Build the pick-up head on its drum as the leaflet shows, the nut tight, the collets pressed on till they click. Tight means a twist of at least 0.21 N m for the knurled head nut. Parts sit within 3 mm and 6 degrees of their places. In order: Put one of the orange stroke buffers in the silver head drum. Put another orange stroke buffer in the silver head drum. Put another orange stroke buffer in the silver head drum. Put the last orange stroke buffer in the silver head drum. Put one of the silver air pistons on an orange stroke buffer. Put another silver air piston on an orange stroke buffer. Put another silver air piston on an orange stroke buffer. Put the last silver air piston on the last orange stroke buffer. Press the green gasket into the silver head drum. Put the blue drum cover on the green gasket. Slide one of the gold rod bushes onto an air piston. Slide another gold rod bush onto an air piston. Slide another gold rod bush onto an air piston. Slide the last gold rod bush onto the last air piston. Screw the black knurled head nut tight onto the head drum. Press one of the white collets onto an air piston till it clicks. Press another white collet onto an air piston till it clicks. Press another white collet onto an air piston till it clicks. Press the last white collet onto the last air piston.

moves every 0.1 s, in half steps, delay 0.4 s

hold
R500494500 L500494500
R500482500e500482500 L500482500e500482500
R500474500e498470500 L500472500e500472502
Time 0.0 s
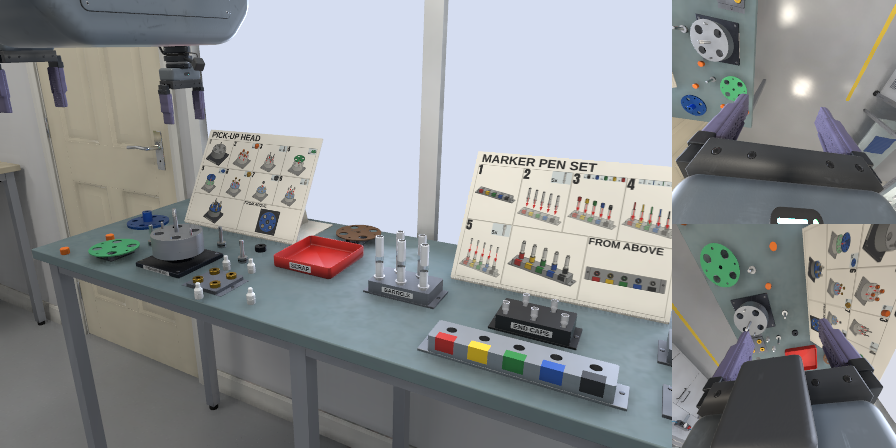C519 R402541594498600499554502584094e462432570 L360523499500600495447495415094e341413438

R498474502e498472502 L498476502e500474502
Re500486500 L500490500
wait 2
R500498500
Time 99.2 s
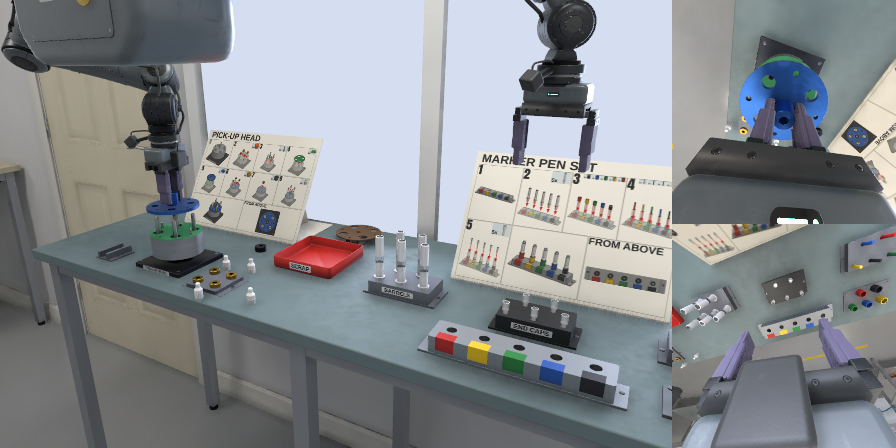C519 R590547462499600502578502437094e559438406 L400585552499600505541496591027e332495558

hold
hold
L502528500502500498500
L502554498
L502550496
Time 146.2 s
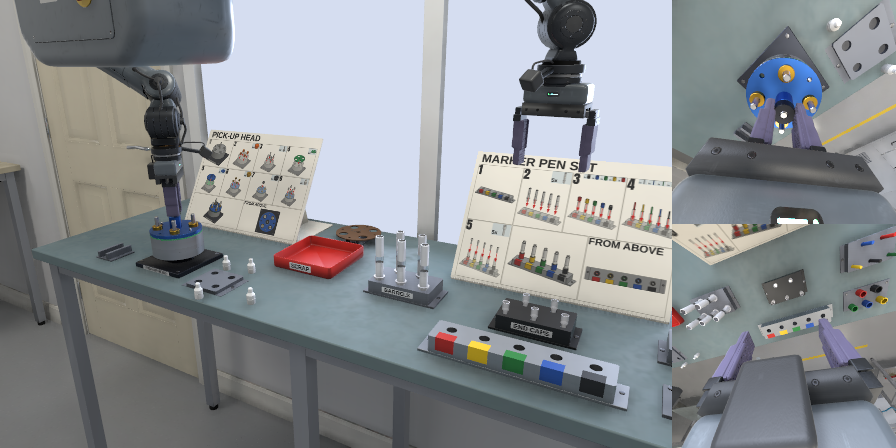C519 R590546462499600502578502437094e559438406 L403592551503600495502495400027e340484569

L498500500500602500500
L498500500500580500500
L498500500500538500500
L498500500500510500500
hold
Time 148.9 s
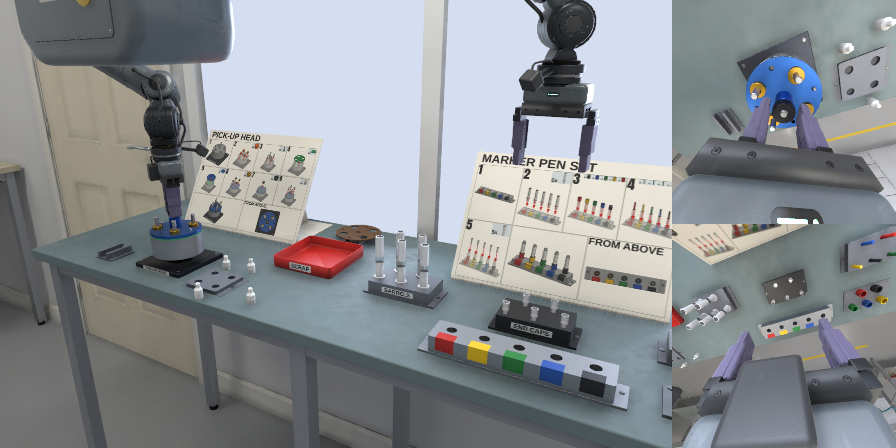C519 R590547462499600502578502437094e559438406 L403592552505600497554495416038e339485568

L500500500500398500500
L500500500500398500500
L498500500500396500500
L502500500500396500500
L500500500500398500500
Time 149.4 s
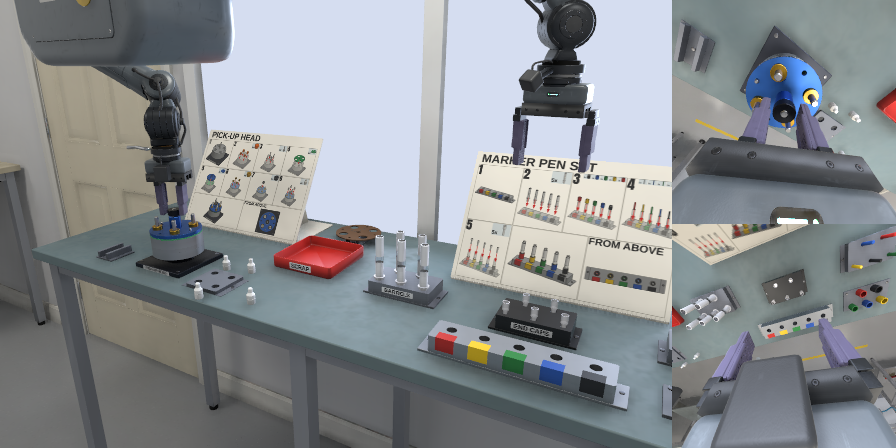C519 R590547462499600502578502437094e559438406 L402592552505600502600495498038e339485568

L500500502500398500500e502500500
L500500500500396500500
L500500500500396500500
L500500498500398500500
L500500500500398500500
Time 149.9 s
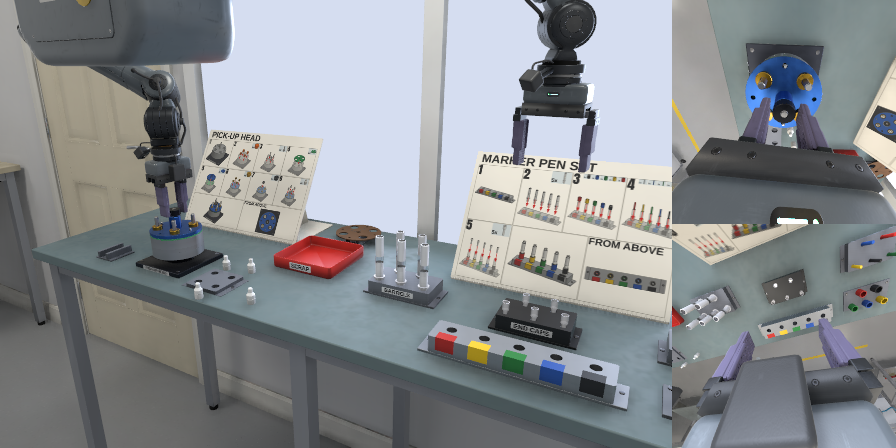C519 R590547462499600502578502437094e559438406 L401592552501600505557495582038e338487567

L500500500500398500500
L498500500500396500500e500496502
L500500500500396500500
L502498502500420500500
L500500500500462500500
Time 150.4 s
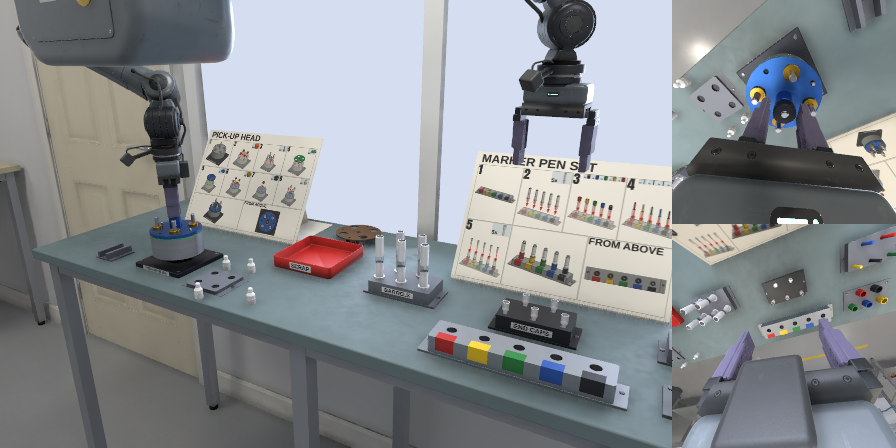C519 R590547462499600502578502437094e559438406 L401592552496600504463495593038e338487566

hold
hold
hold
L500500500500500500462
hold
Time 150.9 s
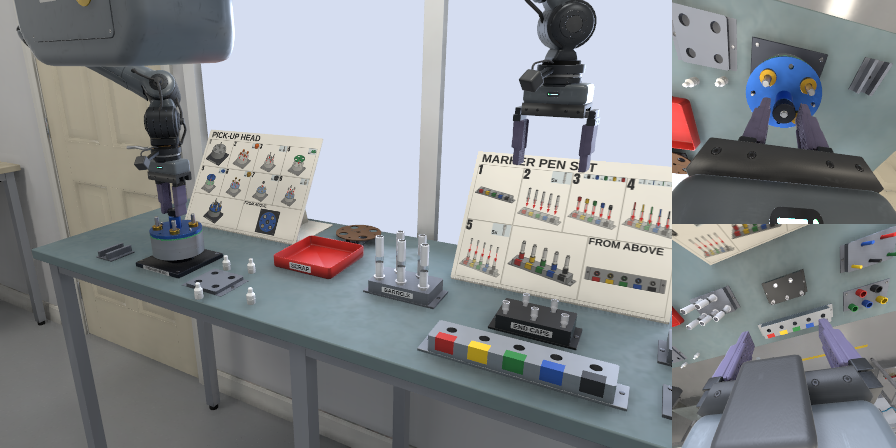C519 R590547462499600502578502437094e559438406 L401592551495600501414495551038e338487566

hold
hold
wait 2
L500500500500524500500
L500500500500566500500
L500500500500594500500
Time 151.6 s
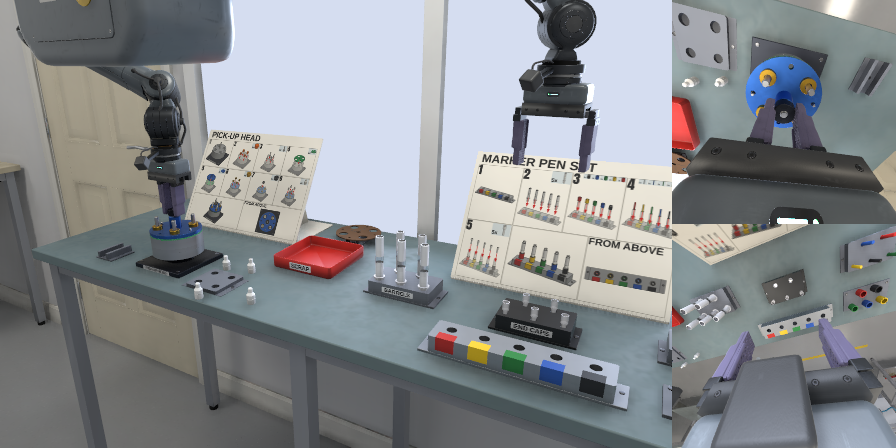C519 R590547462499600502578502437094e559438406 L401592551495600501414495551027e338487566

L500500500500602500500
L500500500500602500500
L500500500500602500500
L500500500500602502500
L500500500500602502500e508496507
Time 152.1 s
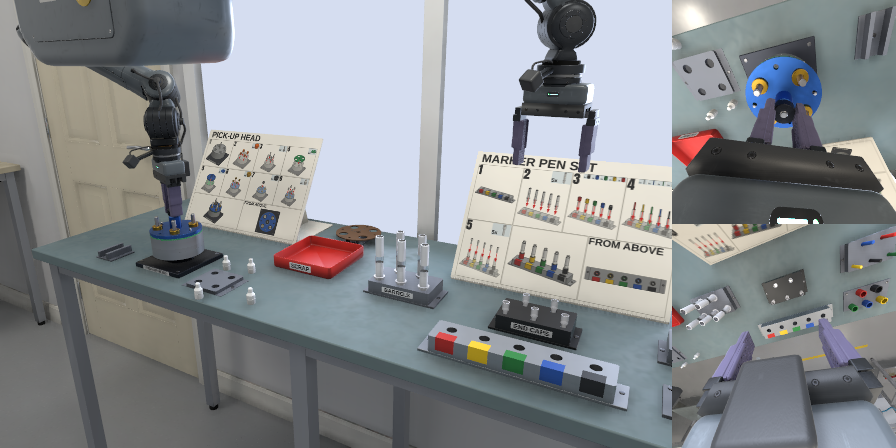C519 R590547462499600502578502437094e559438406 L401592552496600503451495587027e338487566

L500500500500604500500
L500500500500604500500
L500500500500602500500
L500500500500602500500
L500500500500604500500
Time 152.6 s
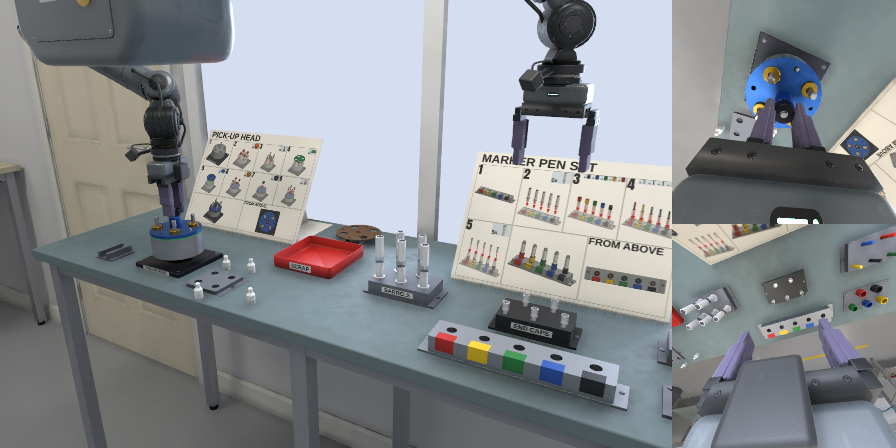C519 R590547462499600502578502437094e559438406 L401592552500600505544495590027e338486567

L500500500500604500500e506494504
L500500500500602500500
L500500500500602500500
L498500498500602500500
L498500498500604500500
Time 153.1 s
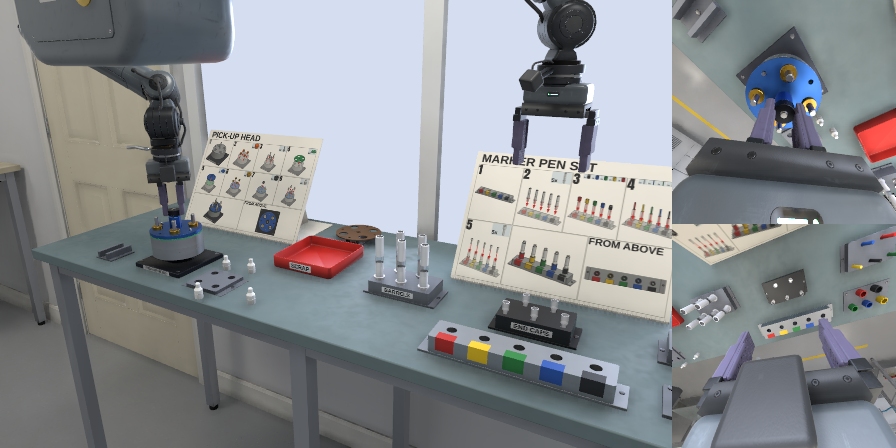C519 R590547462499600502578502437094e559438406 L402592553505600503599495513027e338486567

L498500498500604500500
L498500498500602500500e506494504
L498500498500602500500
L498500500500604500500
L498500500500604500500
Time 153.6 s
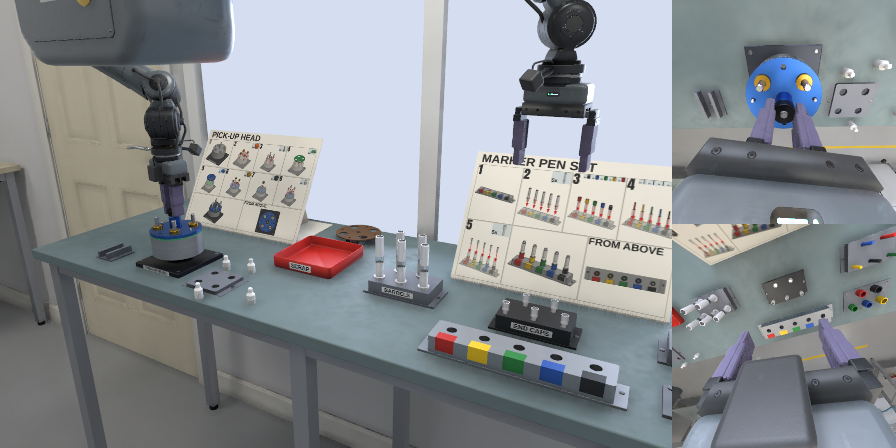C519 R590546462499600502578502437094e559438406 L403592552505600498566495425027e339485568

L498500500500602500500
L498500500500602500500
L498500500500604500500
L498500500500604500500e506494504
L498500500500602500500
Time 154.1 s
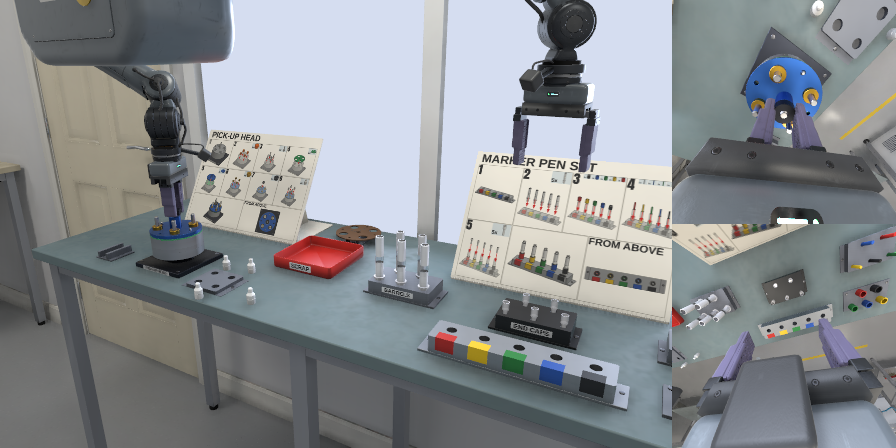C519 R590546462499600502578502437094e559438406 L402592551501600495474495403027e340484569

L498500500500578500500
L498500500500538500500
hold
hold
L498500500500500500514
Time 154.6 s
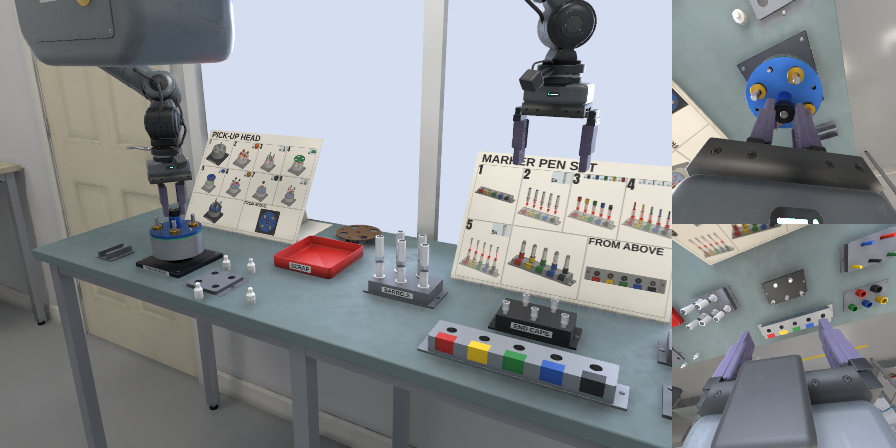C519 R590546462499600502578502437094e559438406 L402592551496600496406495465027e341483569

L498500500500500500511
hold
hold
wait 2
L502500500500492500500
L502500500500456500500
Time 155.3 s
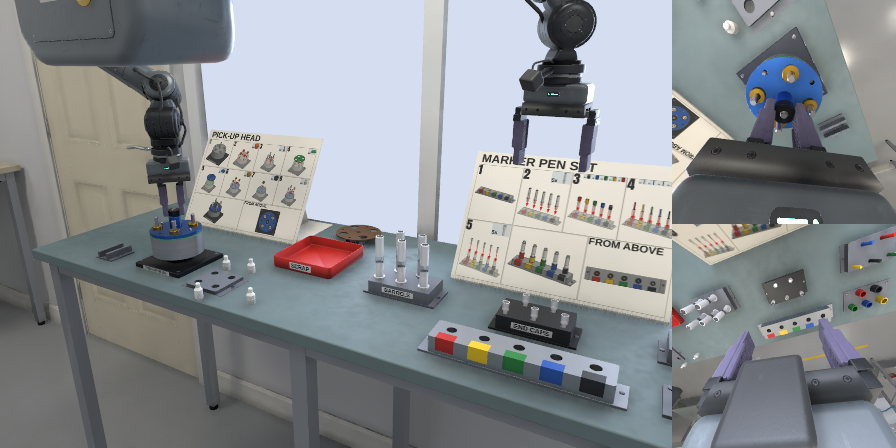C519 R590546462499600502578502437094e559438406 L401592551496600496403495474034e341483569

L502500500500418500500
L500500500500400500500
L498500500500398500500
L498500500500398500500e500498500
L500500500500396500500
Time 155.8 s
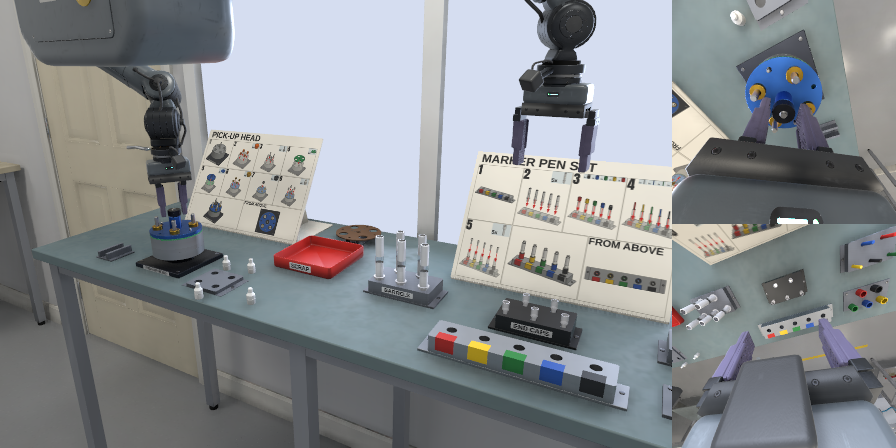C519 R590547462499600502578502437094e559438406 L402592551497600496412495453038e341484569

L502500500502396500500
L500500500500398500500
L500500500500398500500
L500500500500396500500
L500500498500398500500
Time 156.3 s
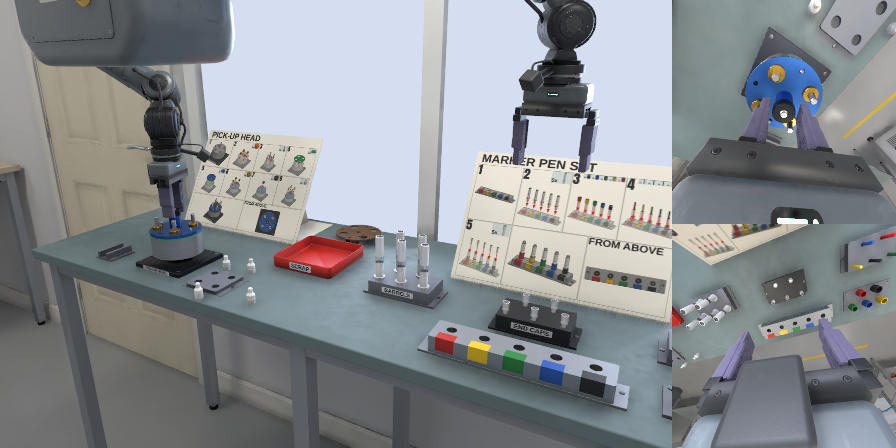C519 R590547462499600502578502437094e559438406 L402592551502600495490495401038e340484569

L500500500500398500500
L500500502500396500500e502496502
L502500502500396500500
L502500500500398500500
L500500498500398500500
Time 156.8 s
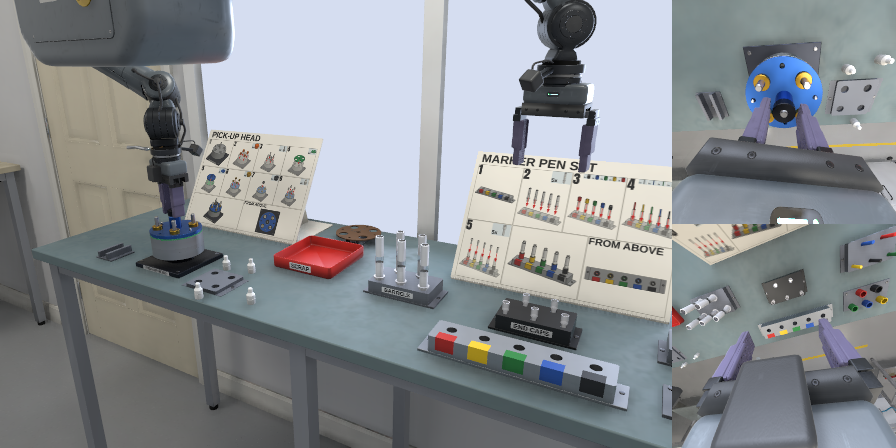C519 R590547462499600502578502437094e559438406 L402592552505600499577495436038e339485568

L500500500500398500500
L500500500500398500500
L500500500500396500500
L500500500500396502500
L500500500500398502500
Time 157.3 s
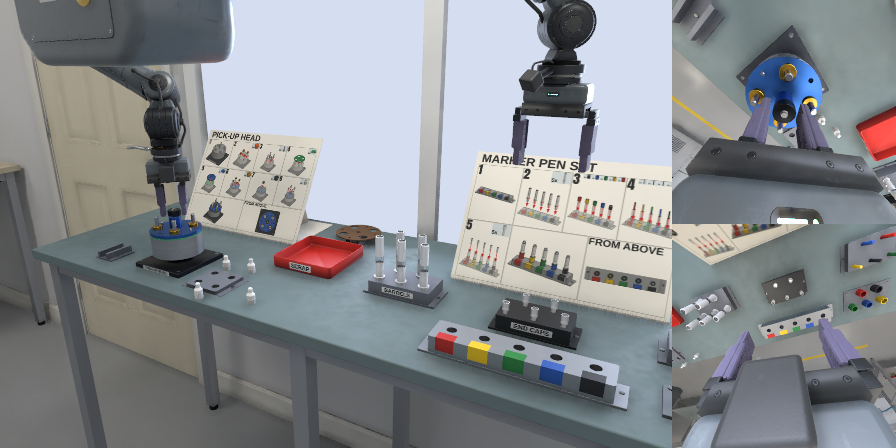C519 R590547462499600502578502437094e559438406 L402592552504600504596495529038e339486568

L500500500500398500500e500500500
L500500500500396500500
L500500500500396500500
L500502498500398500500
L500500500500398500500
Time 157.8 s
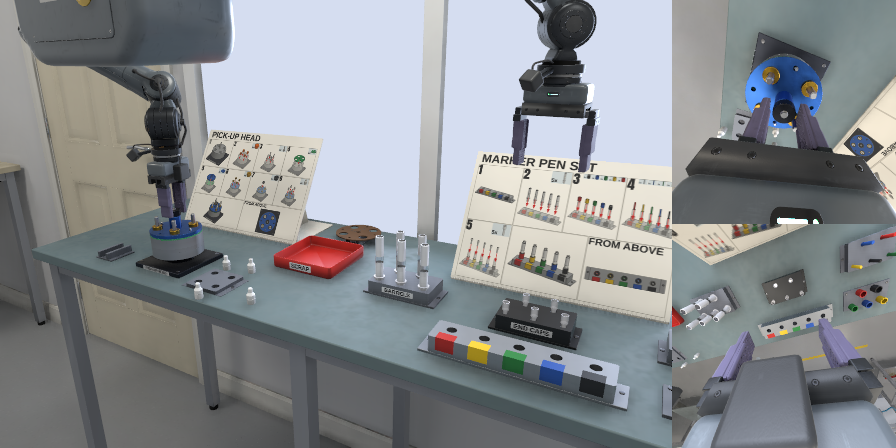C519 R590546462499600502578502437094e559438406 L401592552499600505529496595038e338487567

L502500500500398500500
L500500500500404500500e500496502
L500500500500440500500
hold
L500500498500498500500
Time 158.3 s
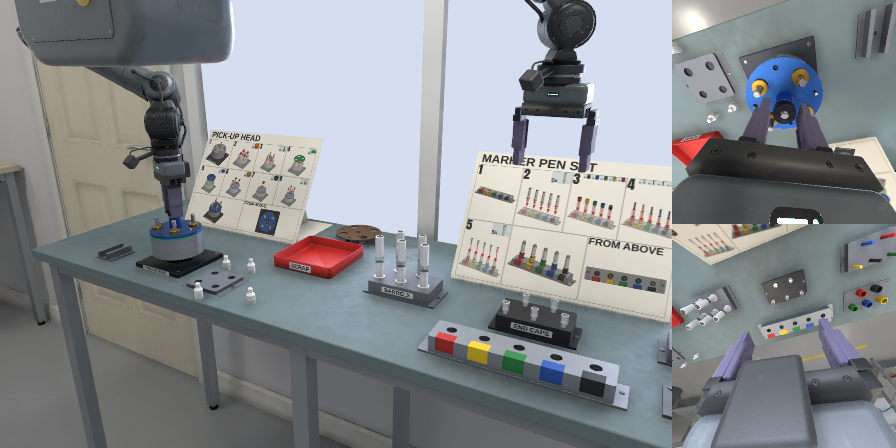C519 R590547462499600502578502437094e559438406 L401592551495600502437495577038e338488566

hold
L500500500500500500462
hold
hold
hold
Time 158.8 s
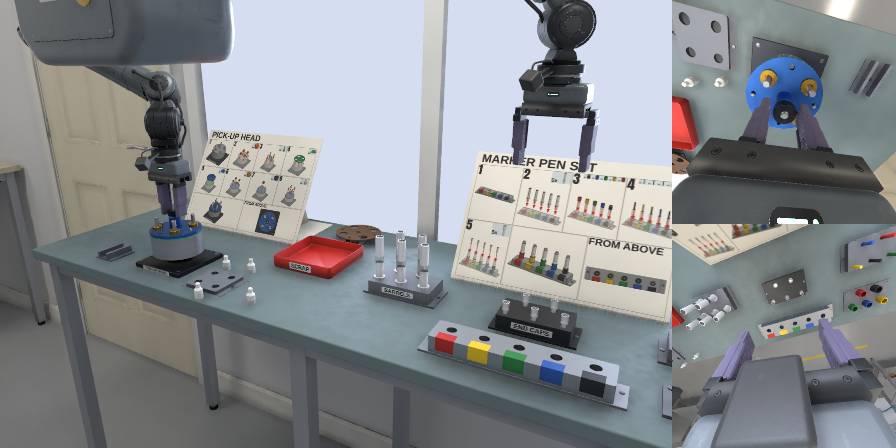C519 R590547462499600502578502437094e559438406 L401592551495600500413495550038e338487566

hold
hold
L500500500500508500500
L500500500500544500500
L500500500500582500500
L500500500500600500500
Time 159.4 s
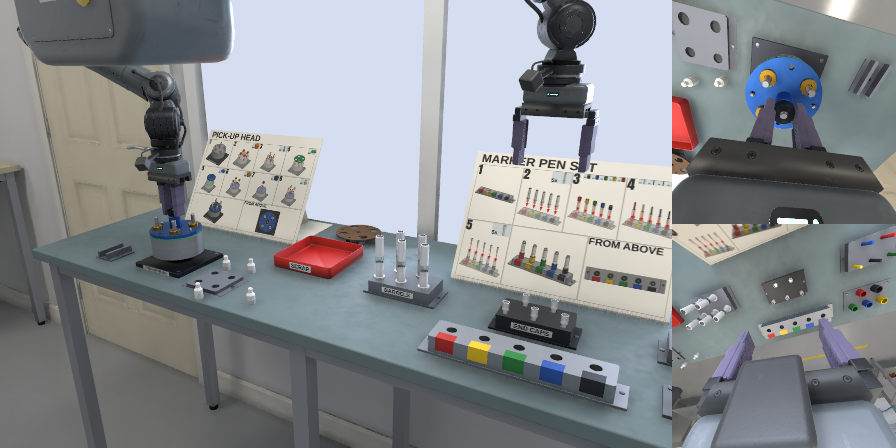C519 R590547462499600502578502437094e559438406 L401592551495600500413495550027e338487566

L502500500500602500500
L502500500500602500500
L502500500500604500500
L502500500500604500500
L500500500500602500500e506494504
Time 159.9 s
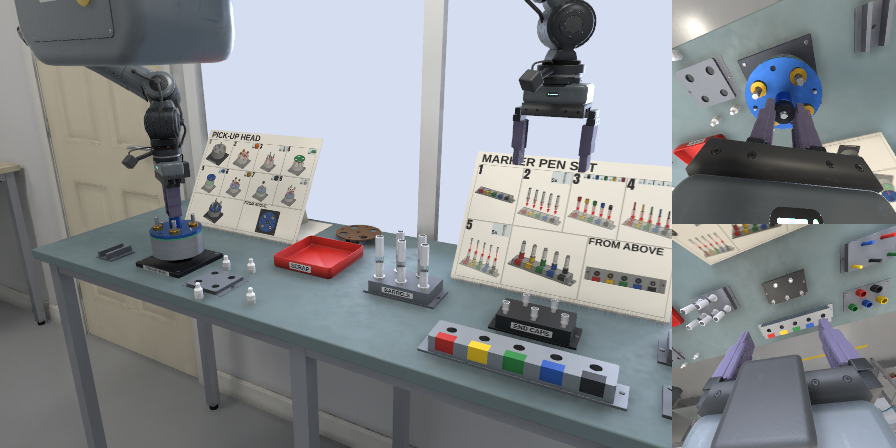C519 R590547462499600502578502437094e559438406 L401592552496600503459495591027e338487566

L500500498500602500500
L500500498500604500500
L500500498500604500500
L500500498500602500500
L500500498500602500500
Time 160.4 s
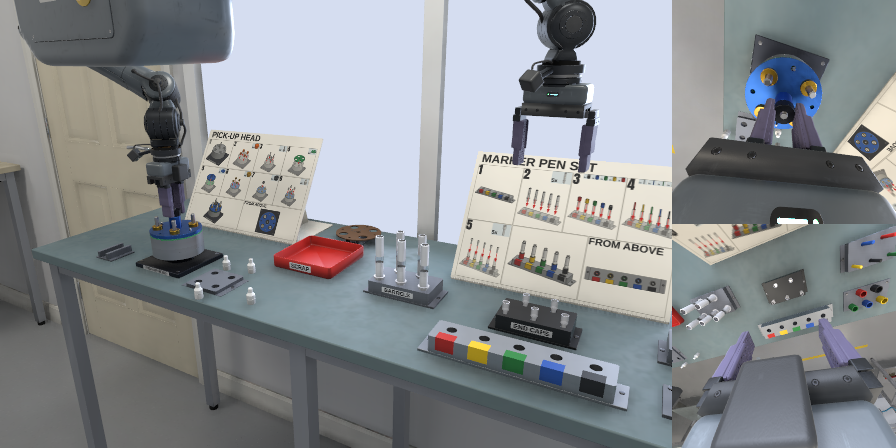C519 R590547462499600502578502437094e559438406 L401592553500600505552495585027e338487567

L500500498500604500500
L500500498500604500500e508494505
L500500498500604500500
L498500498500604500500
L498500498500602500500
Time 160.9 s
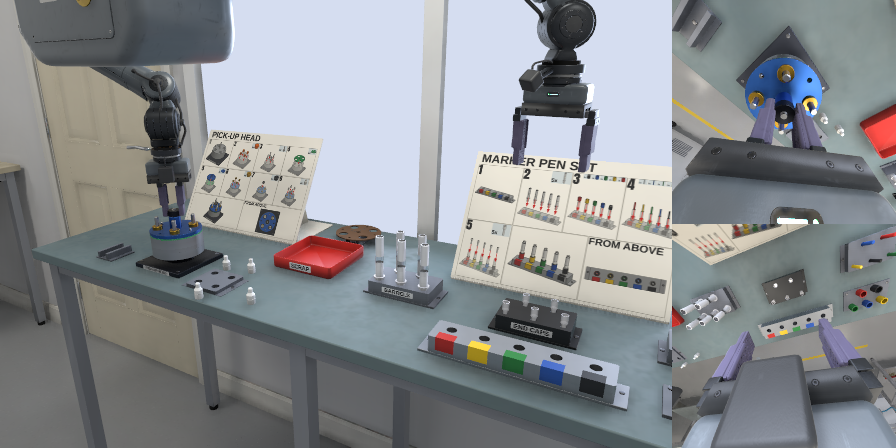C519 R590547462499600502578502437094e559438406 L402592553505600503600495504027e339486567

L498500498500602500500
L498500498500604500500
L498500498500604500500
L498500498500604500500e508494505
L498500500500604500500
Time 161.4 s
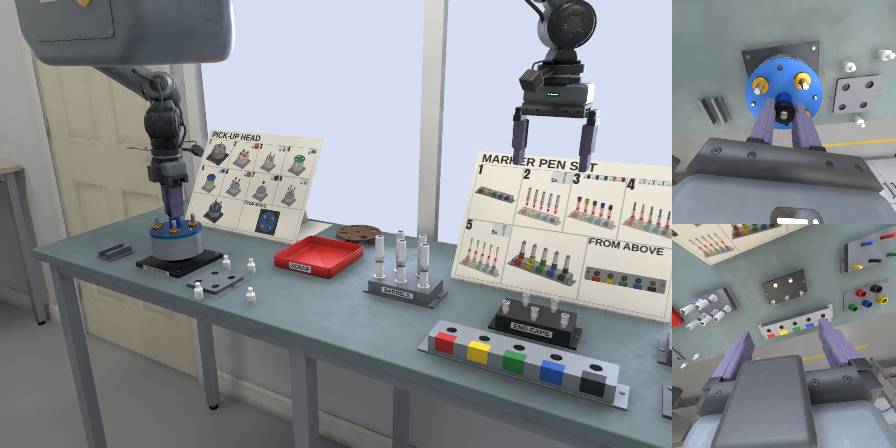C519 R590546462499600502578502437094e559438406 L403592552505600498559495419027e339485568

L498498500500602500500
L498498500500602500500
L498498500500604500500
L500498500500604500500
L500498500500596500500
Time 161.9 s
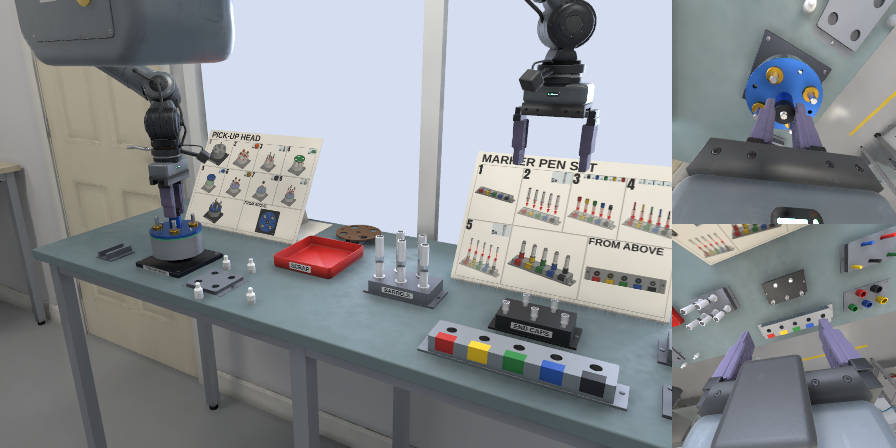C519 R590546462499600502578502437094e559438406 L402592551501600495465495407027e340484569

L500498500500560500500
hold
hold
hold
hold
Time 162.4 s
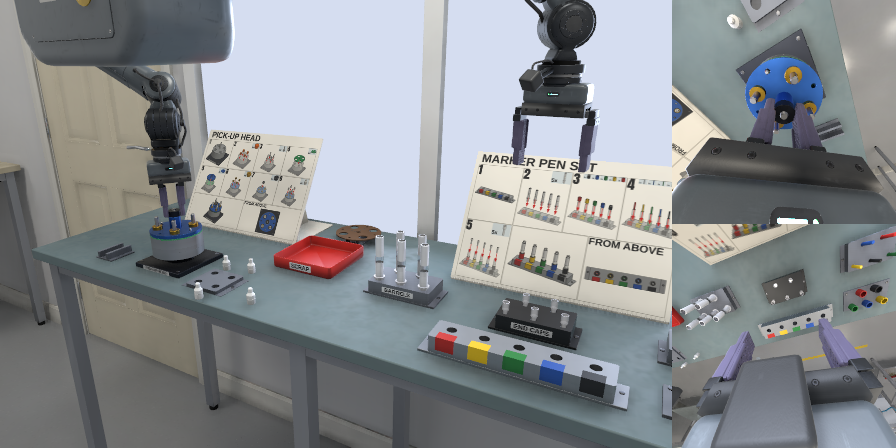C519 R590546462499600502578502437094e559438406 L401593551496600496404495471027e341484569

hold
hold
L500496500
hold
hold
L500496500500500500515
L500496500500500500511
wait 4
L500502500500478500500e504498502
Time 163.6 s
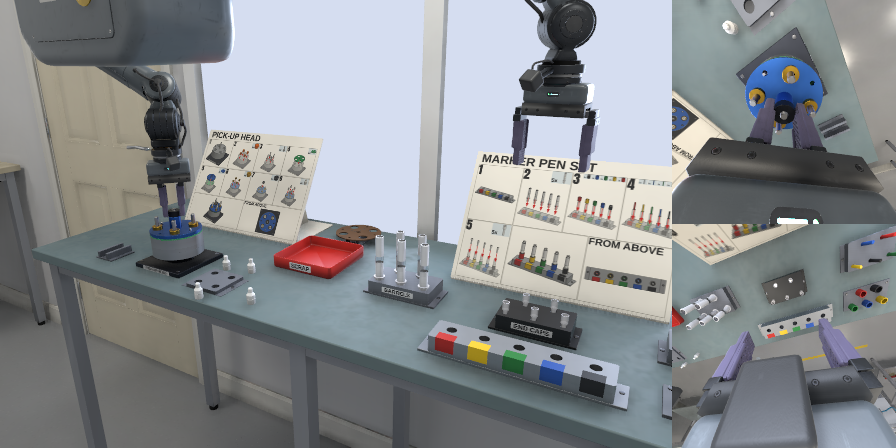C519 R590546462499600502578502437094e559438406 L401592551496600496403495474035e341484569

L500502500500436500500
L500500500500406500500
L498500500500398500500
L500500500500396500500
L500500500500396500500
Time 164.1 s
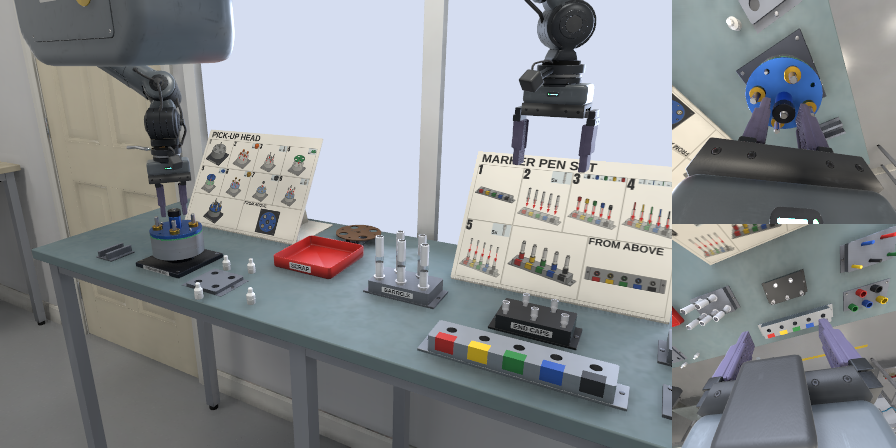C519 R590547462499600502578502437094e559438406 L402592551497600496408495462038e341483569

L500500500500398500500e502500500
L500500500500398500500
L500500500500398500500
L498500498500398502500
L500500500500396500500
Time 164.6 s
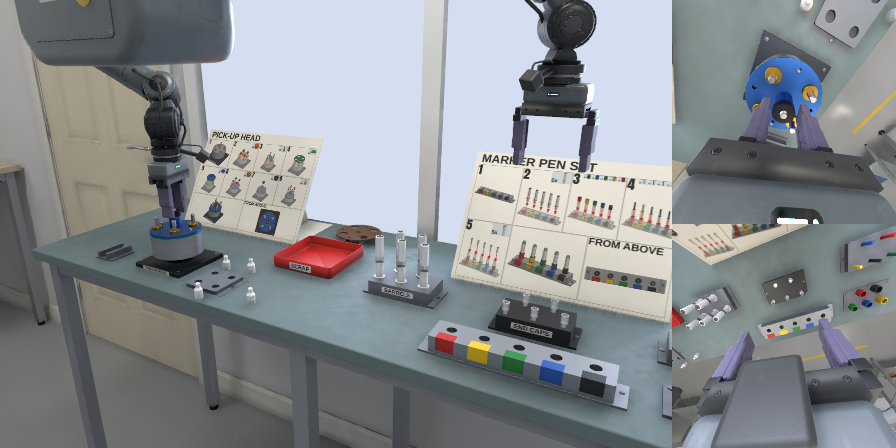C519 R590547462499600502578502437094e559438406 L402592551502600495480495402038e340485568

L502500500500396500500
L500500500500396500500
L500500500500398500500e502496502
L500500500500398500500
L502498502500396500500
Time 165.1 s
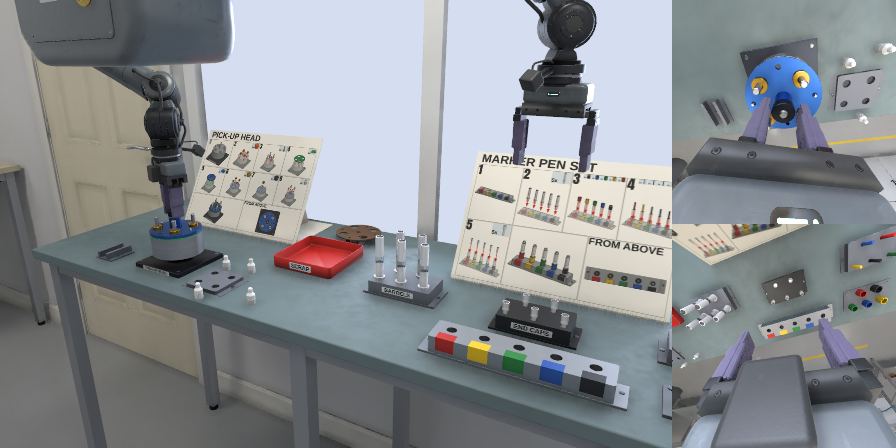C519 R590546462499600502578502437094e559438406 L403592552505600498570495429038e339485568

L500500498500396500500
L500500500500398500500
L498500500500398502500
L500500502500396502500
L500502500500398500500
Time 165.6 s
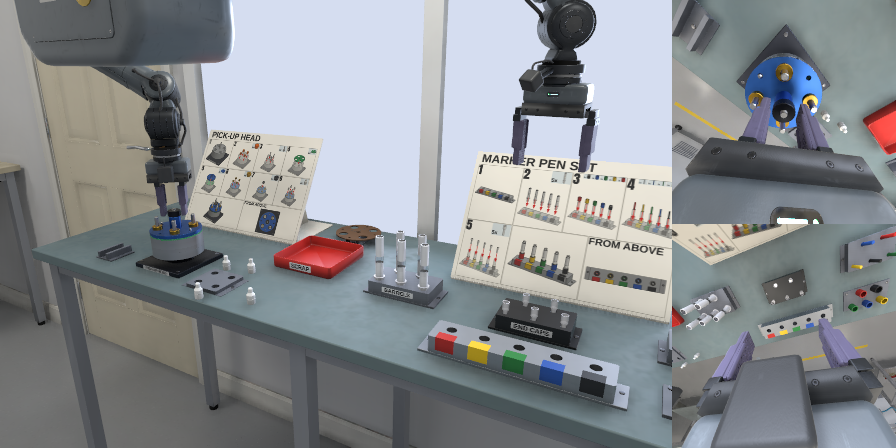C519 R590547462499600502578502437094e559438406 L402592552504600503598495519038e339485568

L500500500500398500500
L500500500500396500500
L502500500500396500500e502498502
L500500500500398500500
L500500500500398500500
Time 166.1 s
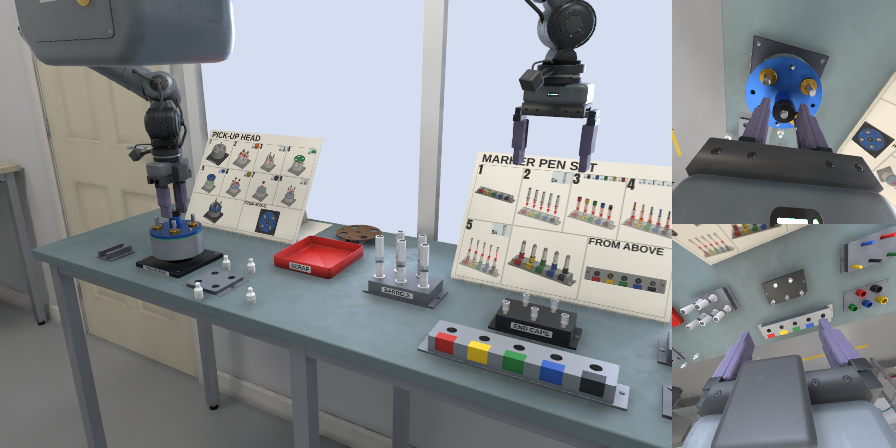C519 R590547462499600502578502437094e559438406 L401592552499600505539496592038e338487567

L498500498500396500500
L500500500500396500500
L500500502500422500500
L500500500500462500500
hold
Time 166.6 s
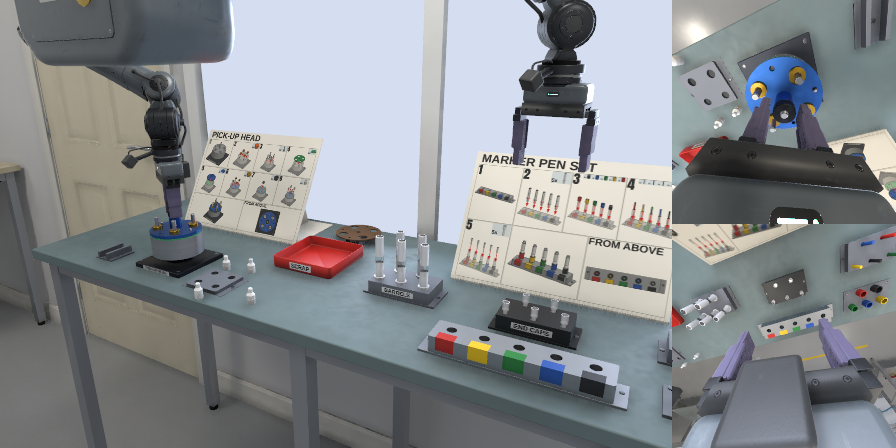C519 R590547462499600502578502437094e559438406 L401592551495600502445496584038e338487567

hold
hold
hold
hold
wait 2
L500502500500500500462
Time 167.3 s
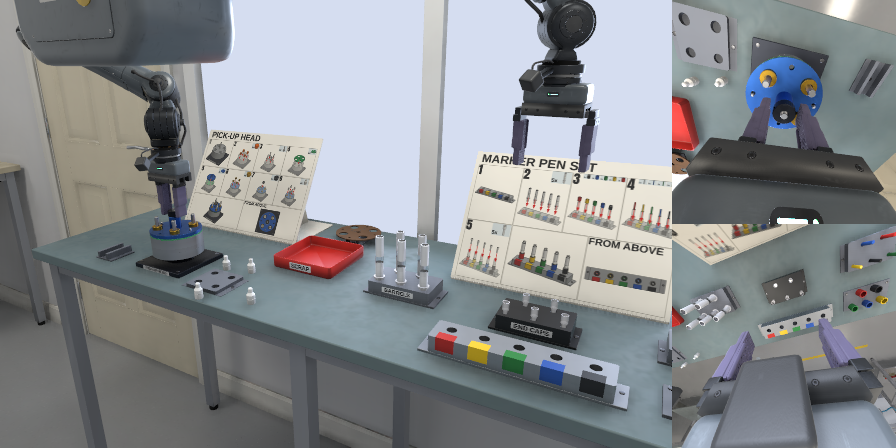C519 R590547462499600502578502437094e559438406 L401592551495600500414496550038e338488566

hold
L500500500
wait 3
L500500500500524500500
L500500500500566500500
L500500500500594500500e506494504
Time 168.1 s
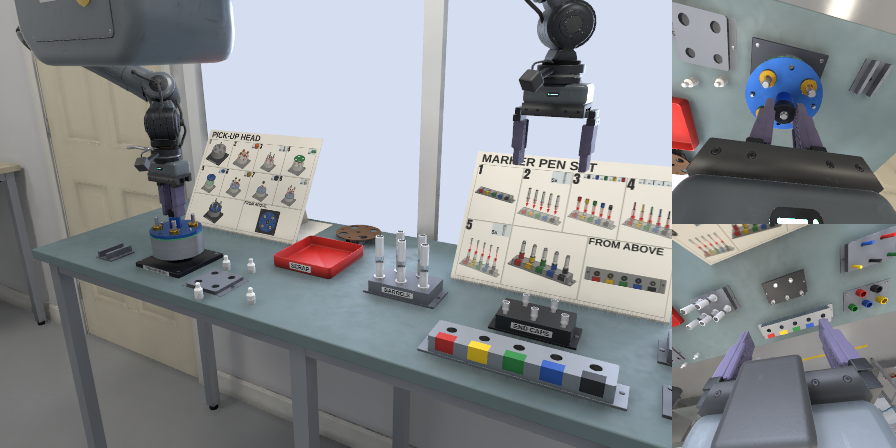C519 R590547462499600502578502437094e559438406 L401592551495600500414496550027e338488566

L500500500500604500500
L500500500500604500500
L500502498500604500500
L500502498500606500500
L500502498500606500500
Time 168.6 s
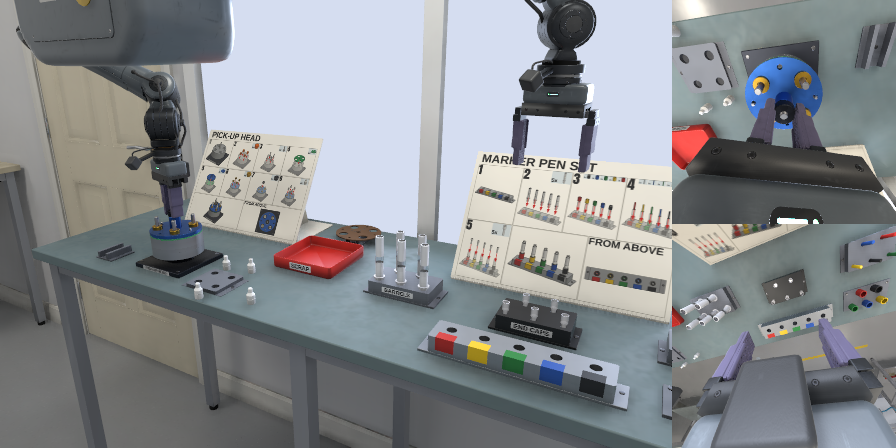C519 R590547462499600502578502437094e559438406 L401592551495600502442495581027e338487566

L500502498500604500500
L500500498500604500500e506496504
L500500498500604500500
L500502496500606500500
L500502496500606500500
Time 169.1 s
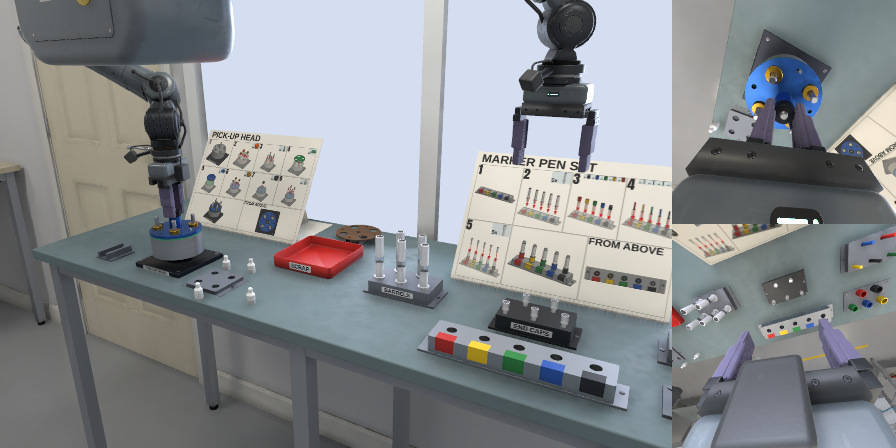C519 R590547462499600502578502437094e559438406 L401593552499600505537495593027e338487567

L500502496500604500500
L500502496500604500500e506492506
L500500496500604500500
L500500496500604500500
L498500496500606500500
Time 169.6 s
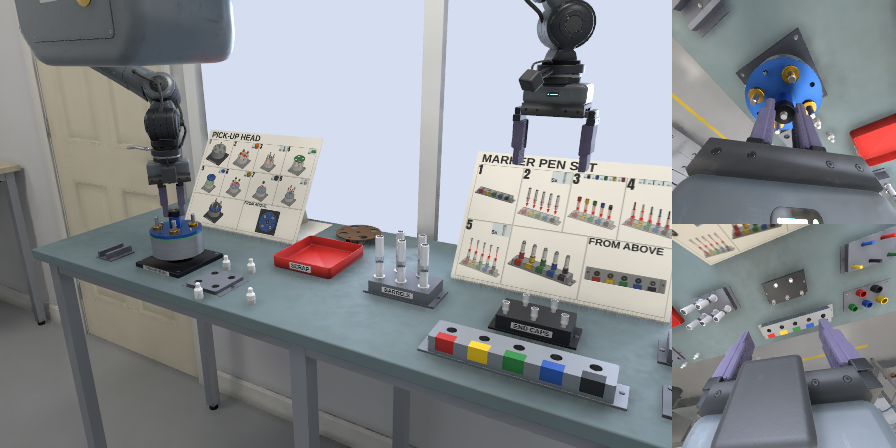C519 R590546462499600502578502437094e559438406 L402593553504600503598495519027e339486567

L498500498500606500500
L498500498500604500500
L498500498500604500500
L498500498500604500500
L498500498500606500500
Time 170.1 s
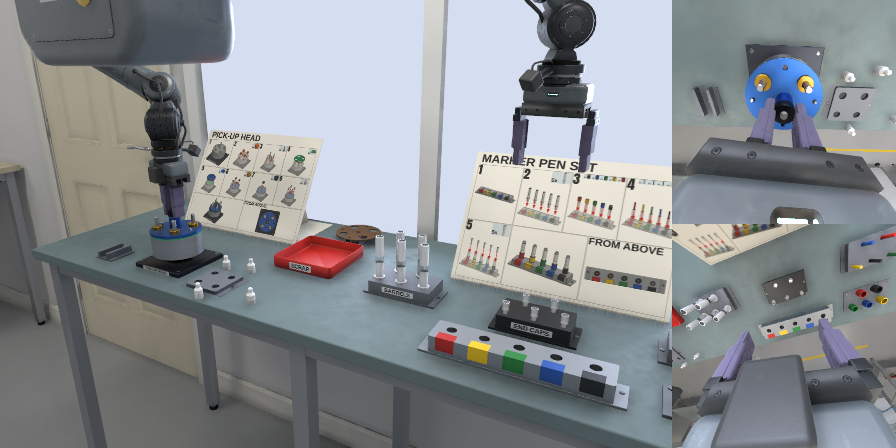C519 R590547462499600502578502437094e559438406 L403593552505600499569496428027e340485568

L498500498500606500500e506494504
L498500500500584500500
L500500498500544500500
hold
hold
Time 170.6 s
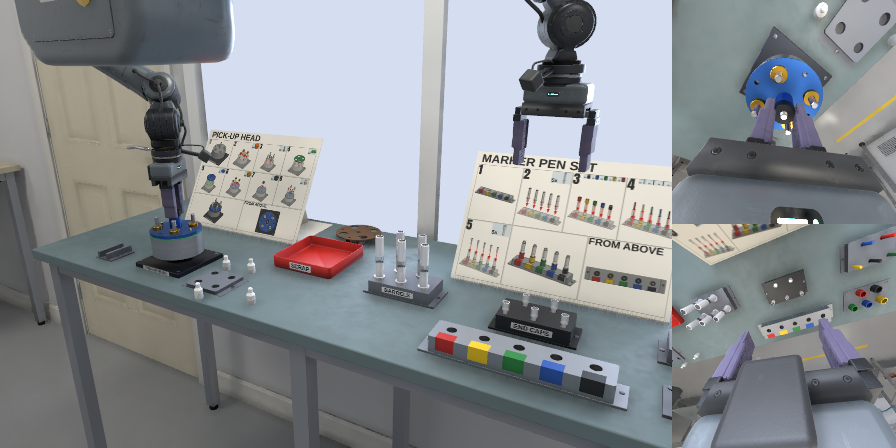C519 R590546462499600502578502437094e559438406 L402593551502600495479496402027e340485568

L500500498500502500515
L500500498500502500509
hold
hold
hold
hold
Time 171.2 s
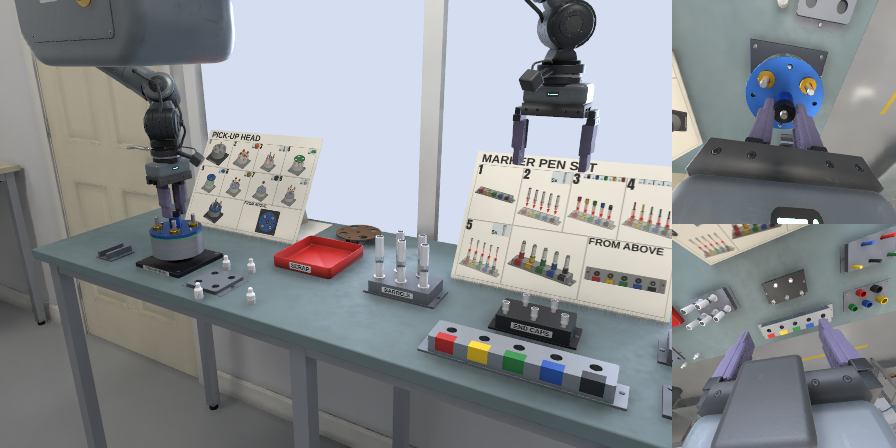C519 R590546462499600502578502437094e559438406 L402593551500600495444496417029e340484569

L500500502500494500500
L500500502500462500500
L500500500500428500500
L500500500500412500500
L500500500500408500500
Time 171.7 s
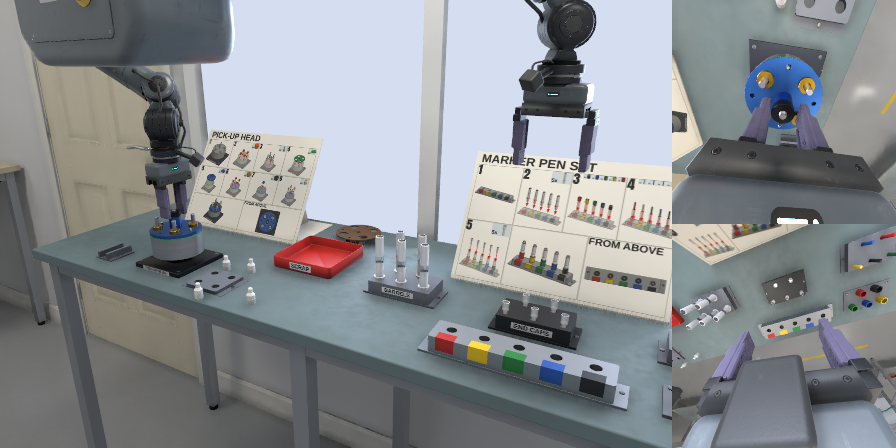C519 R590547462499600502578502437094e559438406 L402593550500600495444496417038e340484569

L500500500500408500500
L500500500500408500500
L500500500500410500500e502498502
L500500500500410500500
L500500500500408500500
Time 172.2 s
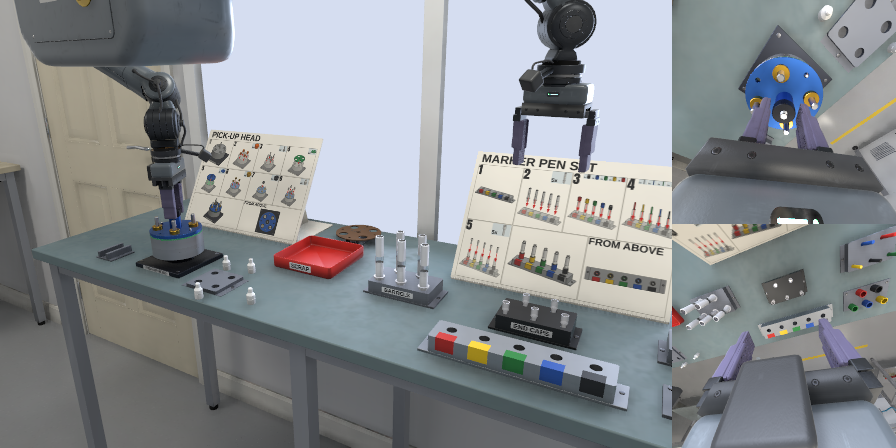C519 R590547462499600502578502437094e559438406 L402593551503600496504496400038e340485568

L498502498500408500500
L500500500500410500500
L500496500500416500500
L502476498500448500500
L504456496
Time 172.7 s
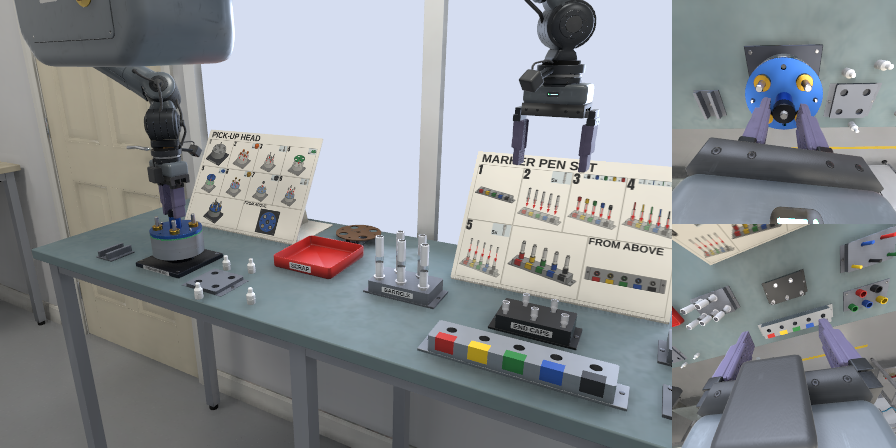C519 R590547462499600502578502437094e559438406 L402593552505600499579496439038e340485568

L521458492500504500500
L541474485500514500500
L564504473500520500500e574532530
L581530466500522500500
L583548464500524502500
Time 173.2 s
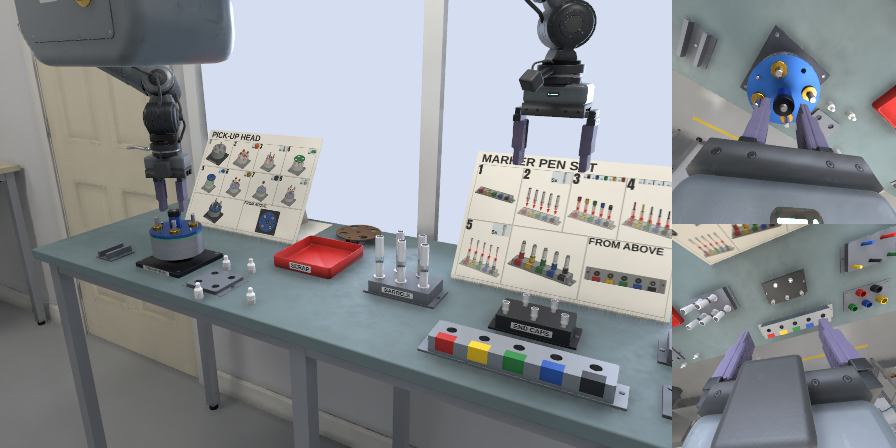C519 R590547462499600502578502437094e559438406 L402588552505600502600495492038e338484568

L577560466500524502500
L566568473500522500500
L554574478500522498500
L537568485500518498500
L523558492500514500500
